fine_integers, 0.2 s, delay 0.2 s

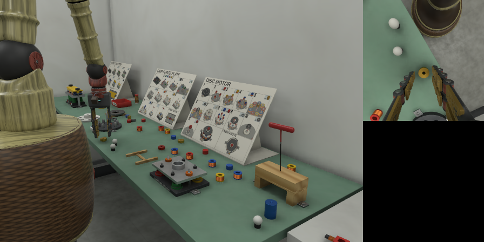R 298 340 43, 0 0 -100, -93 36 0, 42. Base. Camera 98 -934 449, 40 87 -28, 91 -42 -1
29803,34009,4349,-17761,25851,20,4245,0,0,0

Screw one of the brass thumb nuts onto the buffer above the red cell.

29756,34073,2851,-16162,26823,40,4246,2,-3,1
